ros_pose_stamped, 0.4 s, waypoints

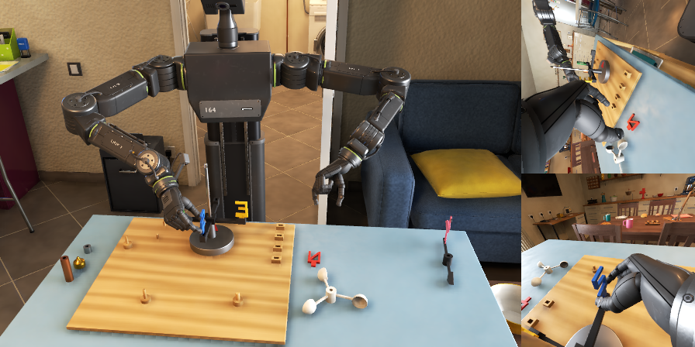R 595 -66 127, 10 71 -70, 99 -14 0, 17, tips 12 19 104, 13 59 105, 6 37 57, -8 34 51, -17 33 46. L 488 264 120, 56 -8 -83, 14 99 0, 30, tips 13 -10 105, 13 -69 105, 6 -36 62, -8 -34 55, -18 -33 50. Base. Camera 1603 70 797, -88 1 -47, 3 100 -2
right_pose: {position: {x: 0.5954, y: -0.0665, z: 0.1275}, orientation: {x: -0.695, y: -0.605, z: -0.293, w: 0.256}}
right_gripper: {position: 0.0167}
right_thumb: {thumb_x: 0.0123, thumb_y: 0.0187, thumb_z: 0.1044}
right_index: {index_x: 0.0126, index_y: 0.0590, index_z: 0.1051}
right_middle: {middle_x: 0.0055, middle_y: 0.0370, middle_z: 0.0568}
right_ring: {ring_x: -0.0082, ring_y: 0.0336, ring_z: 0.0512}
right_little: {little_x: -0.0173, little_y: 0.0330, little_z: 0.0463}
left_pose: {position: {x: 0.4881, y: 0.2641, z: 0.1196}, orientation: {x: 0.067, y: 0.953, z: -0.021, w: 0.294}}
left_gripper: {position: 0.0297}
left_thumb: {thumb_x: 0.0127, thumb_y: -0.0100, thumb_z: 0.1045}
left_index: {index_x: 0.0128, index_y: -0.0686, index_z: 0.1051}
left_middle: {middle_x: 0.0056, middle_y: -0.0361, middle_z: 0.0620}
left_ring: {ring_x: -0.0082, ring_y: -0.0341, ring_z: 0.0549}
left_little: {little_x: -0.0181, little_y: -0.0332, little_z: 0.0500}
base: {forward: 0.0000, left: 0.0000, turn_left: 0.000}

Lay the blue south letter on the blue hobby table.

right_pose: {position: {x: 0.5948, y: -0.0657, z: 0.1542}, orientation: {x: -0.694, y: -0.605, z: -0.293, w: 0.257}}
right_gripper: {position: 0.0020}
right_thumb: {thumb_x: 0.0127, thumb_y: 0.0261, thumb_z: 0.1028}
right_index: {index_x: 0.0135, index_y: 0.0509, index_z: 0.1034}
right_middle: {middle_x: 0.0055, middle_y: 0.0371, middle_z: 0.0538}
right_ring: {ring_x: -0.0082, ring_y: 0.0347, ring_z: 0.0485}
right_little: {little_x: -0.0168, little_y: 0.0339, little_z: 0.0453}
left_pose: {position: {x: 0.4877, y: 0.2641, z: 0.1198}, orientation: {x: 0.063, y: 0.954, z: -0.018, w: 0.294}}
left_gripper: {position: 0.0294}
left_thumb: {thumb_x: 0.0126, thumb_y: -0.0103, thumb_z: 0.1045}
left_index: {index_x: 0.0123, index_y: -0.0692, index_z: 0.1052}
left_middle: {middle_x: 0.0056, middle_y: -0.0368, middle_z: 0.0613}
left_ring: {ring_x: -0.0082, ring_y: -0.0342, ring_z: 0.0550}
left_little: {little_x: -0.0178, little_y: -0.0324, little_z: 0.0503}
base: {forward: -0.0001, left: -0.0001, turn_left: 0.000}
